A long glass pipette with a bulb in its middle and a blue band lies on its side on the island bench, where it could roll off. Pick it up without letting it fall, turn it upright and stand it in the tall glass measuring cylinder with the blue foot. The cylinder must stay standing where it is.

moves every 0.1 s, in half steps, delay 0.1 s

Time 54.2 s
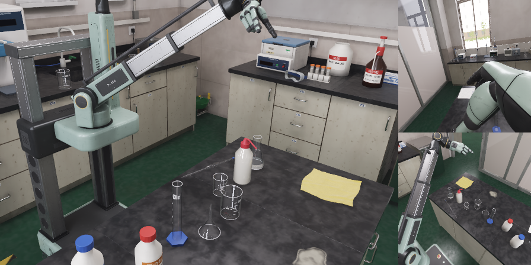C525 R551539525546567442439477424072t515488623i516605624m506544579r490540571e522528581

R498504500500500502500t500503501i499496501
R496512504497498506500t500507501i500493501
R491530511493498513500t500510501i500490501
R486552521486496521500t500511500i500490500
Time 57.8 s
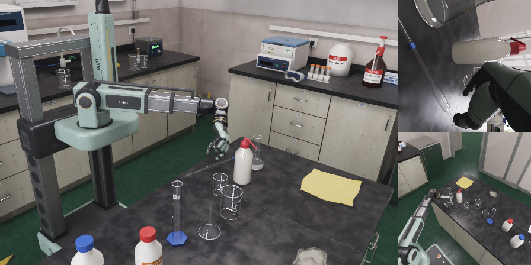C525 R517675567445571456561499421023t515520624i515573625m506543574r490540566e501634611

R494522497
hold
hold
hold
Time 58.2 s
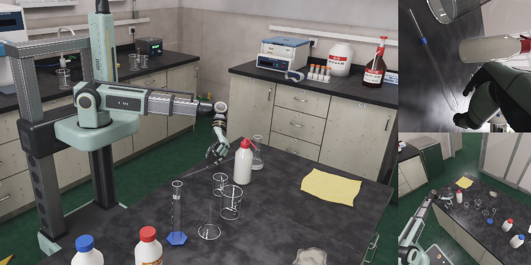C525 R516679567445572457562500421023t515520624i515573625m506543574r490540566e500637610

hold
hold
hold
R500498496
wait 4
R500500498
R500504498
R502508498
R504512498498502500500
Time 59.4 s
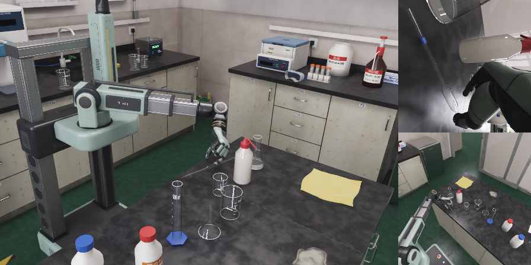C525 R517679567445572457562500421023t515520624i515573625m506543574r490540566e500638610

R504512498
R506514501
R504514500
R506514501
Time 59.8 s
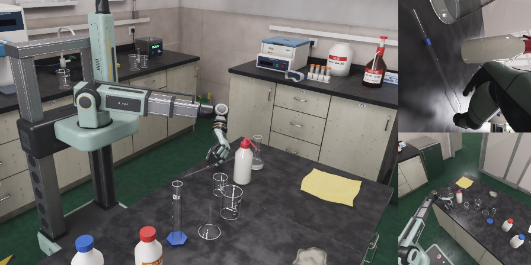C525 R517681567445572457561499421023t515520624i515573625m506543574r490540566e501639610

R504514498
R504512498
R502514498
R502514498
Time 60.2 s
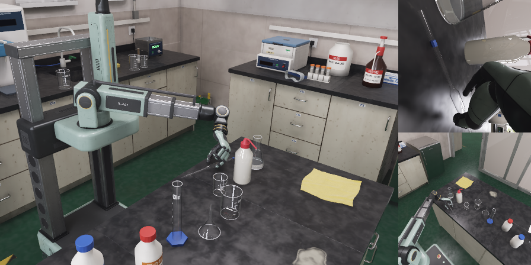C525 R518683567445571457561499421023t515520624i515573625m506543574r490540566e502641610

R500514498
R500514498
R500514498
R500512498
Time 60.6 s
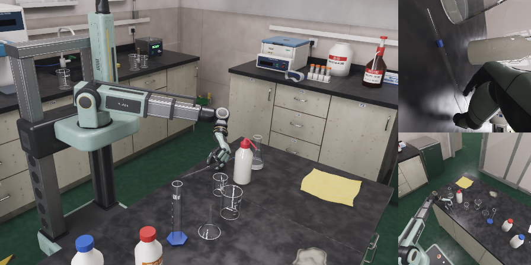C525 R518686567445571457561499421023t514520624i515573625m506543574r490540566e502643610

R500498498t501502500
Rt502506500i501495500m500500498r500500498
Rt502507499i501494499m500500497r500500497
Rt502507499i501494499m500500497
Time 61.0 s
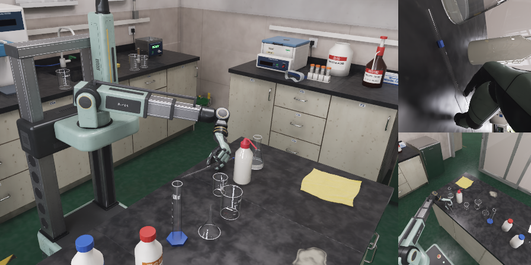C525 R518686567445571457561499421019t514523624i515571625m506543573r490540565e503644610

Ri500495499m500500497r500500497
Rm500500497r500500497
Rt500497501i499503501m500500504r500500503
Rt500500501i500500501
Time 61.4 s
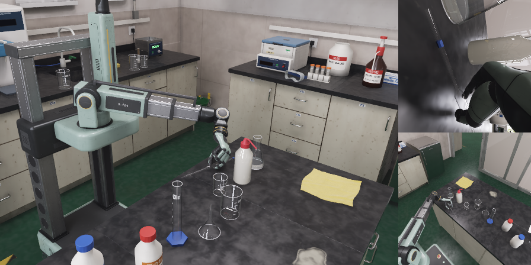C525 R518686567445572457561499421011t515528623i515566624m506543569r490540561e503643610

Rt500501501
Rt500503501i500497501
Rt500504500i499497500
Rt501504500i500497500
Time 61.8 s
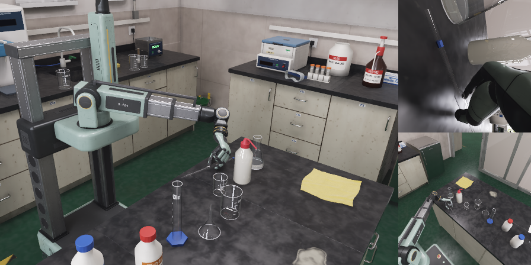C525 R518685567445572457561500421011t515529624i515566625m506543574r490540566e503643610

Rt500505500i500495500
hold
Rt500504500i500496500
Ri501494500
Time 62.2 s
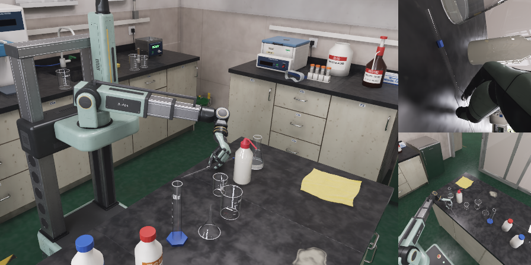C525 R518685567445572457561500421006t514533625i515562626m506543574r490540566e503643610

Rt501504499i501495499
R498500500t502510497i502490497m500500497r500500498
Rt502516495i503485494r500500497
Rt501511496i502489496m500500497
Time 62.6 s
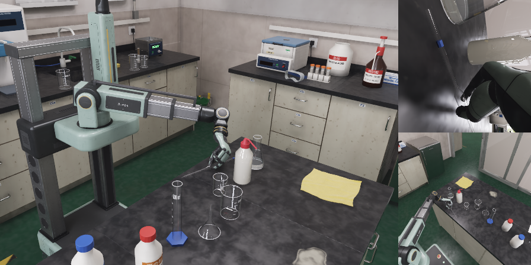C525 R518685567445572457561499421003t515534624i516561626m507544573r490540565e503643610

Rt501512496i502487496m500500497r500500497
Rt501513495i502486495m500500497r500500497
R500500498t501514495i502485494m500500497
Rm500500497r500501497
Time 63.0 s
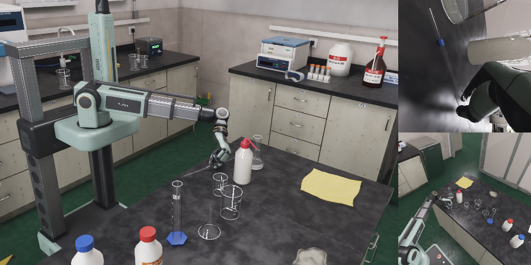C525 R518685567445571457561499421002t515535624i516561626m507544569r490540561e502643610

Rt501511497i502488496m500500497
Rt501506498i501493498m500500497r500501497
Ri501494498m500500497
Rm500501498r500501498
Rr500498500
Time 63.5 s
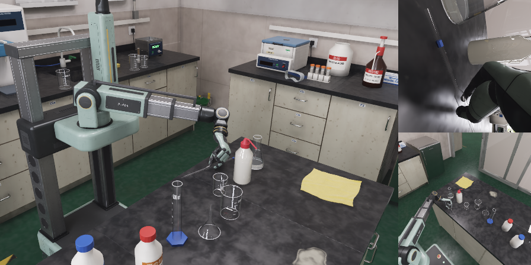C525 R518686567445572457561499421004t515534624i516560625m507544566r490542558e502643610

hold
hold
Rr500498501
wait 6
R500490498498502500500
R498476498496502498500
R498452496493506493500
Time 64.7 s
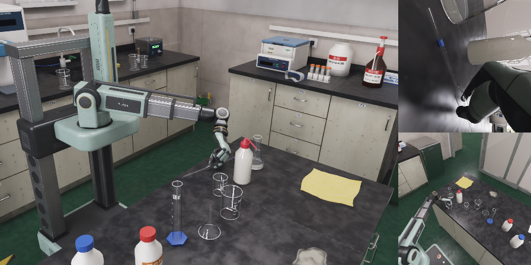C525 R518685567445571457561499420004t515534624i516561625m507545564r490538559e503643610

R498430496487508489500
R497406494481512484500
R495388491474514478500
R493378487470516473500
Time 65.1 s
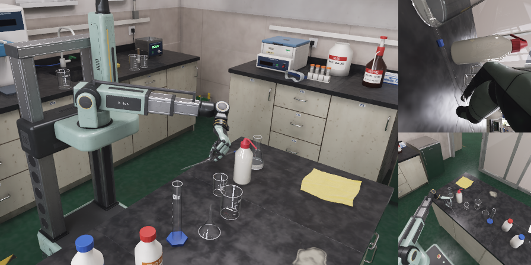C525 R518677567447572455558492419004t515534624i516561625m507545564r490538559e502638611

R491376483467520469500
R490374477467520467500
R489376471467522465500
R487378465467522463500
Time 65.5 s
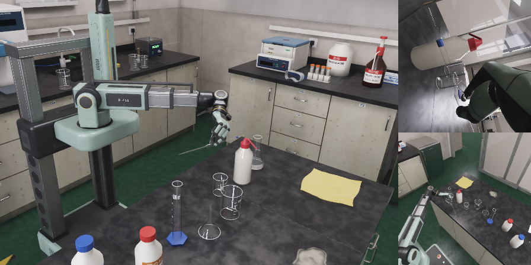C525 R517656564454572448545468417004t515534624i516561625m507545564r490538559e500627613

R485380461469522463500
R484382454471522461500
R482384450471522461500
R481388444474520459500
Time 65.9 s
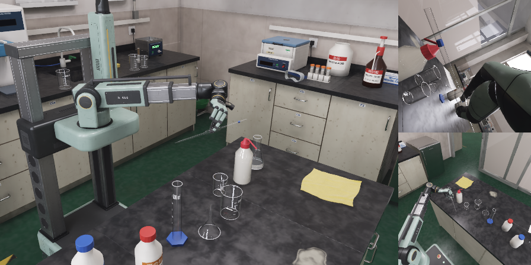C525 R516637558462572442527448419004t515534624i516561625m507545564r490538559e499617611

R479392438476520458500
R476396430478520458500
R475400425478520456500
R473406419480522456500
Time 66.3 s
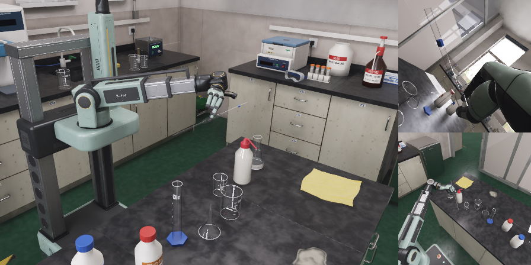C525 R513621549472572436505435424004t515534624i516561625m507545564r490538559e498607606

R472412415482522456500
R470416409482522454500
R468420405484520454500
R467426401486520453500
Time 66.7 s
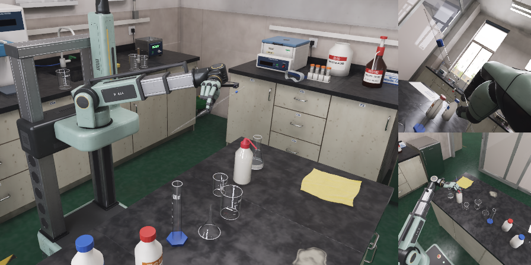C525 R509608536481571432480430431004t515534624i516561625m507545564r490538559e497598596

R465432396488520453500
R463440394490520453500
R464446392492520453500
R464452390494520453500
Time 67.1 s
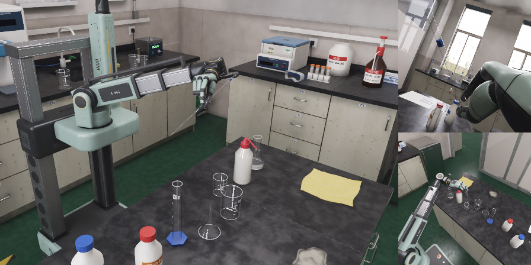C525 R505598522491571430459433438004t515534624i516561625m507545564r490538559e495589582

R464458388496520453500
R462464386498520454500
R462470386500520454500
R462474384502520452500
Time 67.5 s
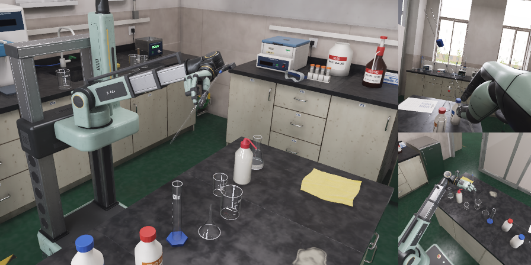C525 R499591503502571429435447445004t515534624i516561625m507545564r490538559e492582567

R460480382504520452500
R461486380506520452500
R461490380508520453500
R462496382508520455500
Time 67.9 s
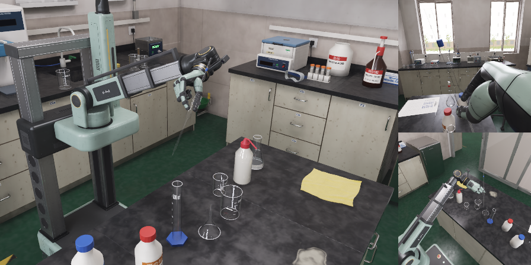C525 R494588485513571430419467452004t515534624i516561625m507545564r490538559e489575550

R462500386510518457500
R465504394509516463500
R469508403509514469500
R473508419506510476500
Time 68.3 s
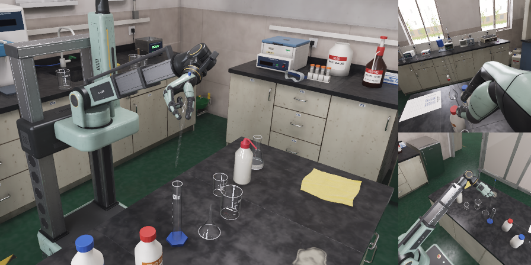C525 R489589468522570432410489459004t515534624i516561625m507545564r490538559e484569532

R480508436505508484500
R486506455503504490500
R491504471
R495502484
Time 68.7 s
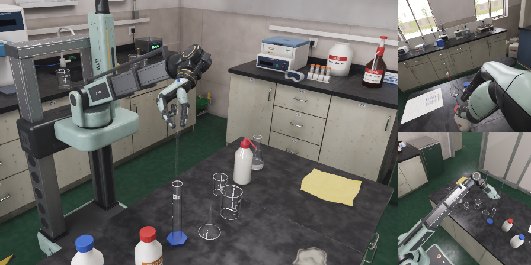C525 R486590459526570433407498462004t515534624i516561625m507545564r490538559e481568521

hold
hold
hold
R500502500
R502504500
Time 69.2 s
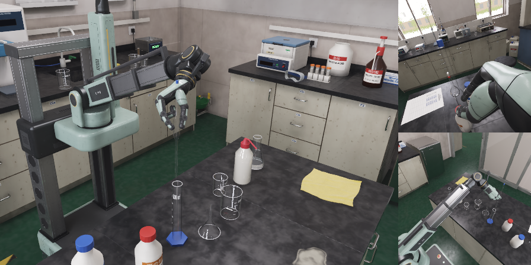C525 R486590457526570433407499463004t515534624i516561625m507545564r490538559e480568519

R504510500
R504514500
R504520502
R502524502
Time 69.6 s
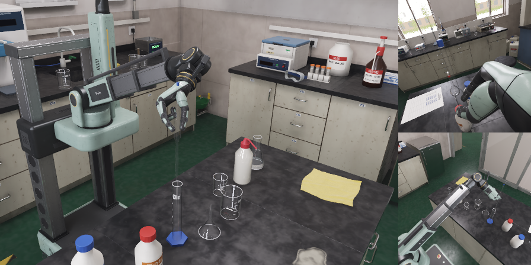C525 R486592457526570433407499462004t515534624i516561625m507545564r490538559e481569520

R502528500
R500534500
R500548498
R498562498
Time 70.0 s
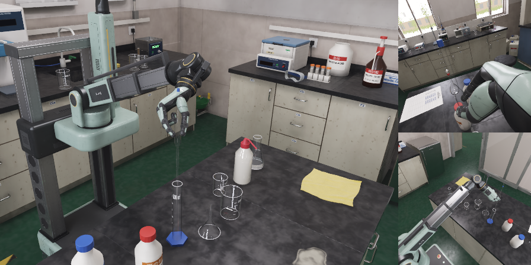C525 R486596458526570433407499463004t515534624i516561625m507545564r490538559e481573520

R498576498502500500500
R498584498
R498590500502500498500
R498590498
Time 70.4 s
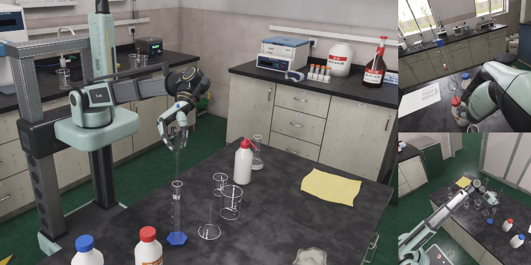C525 R486608457526570434407499463004t515534624i516561625m507545564r490538559e480582520

R498586498
R498580498
R500564500
R500548500
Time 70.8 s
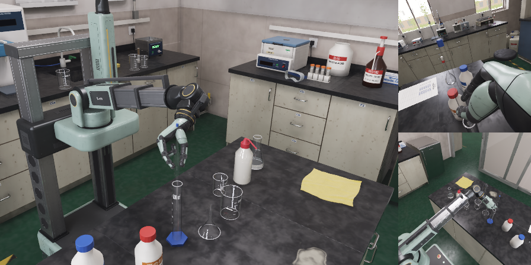C525 R486621457527570434407500462004t515534624i516561625m507545564r490538559e480593520

R500532500
R500524500
R500516500
R500510500
